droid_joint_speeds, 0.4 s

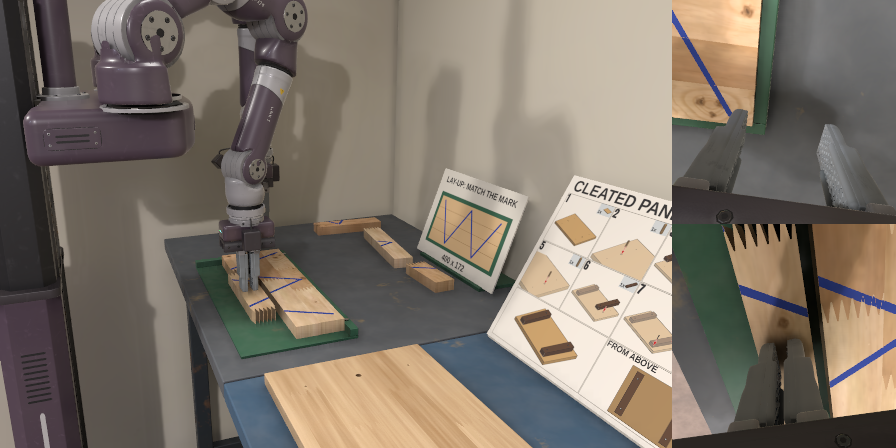R joints -27 55 45 107 -1 -27 118, 228 -101 39, -1 0 -100, 100 -1 -1, 9. L joints -11 27 64 90 1 -1 6, 316 139 101, 0 0 -100, 6 100 0, 58. Torso joints 886. Base. Camera -25 -1182 477, 36 89 -28, 93 -37 0

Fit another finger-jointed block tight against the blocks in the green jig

[0.01, 0.00, -0.06, -0.05, 0.00, 0.11, -0.01, 0.90, 0.00, 0.00, 0.00, 0.00, -0.01, 0.00, 0.00, 0.38, 0.000, 0.000, 0.000, 0.000]
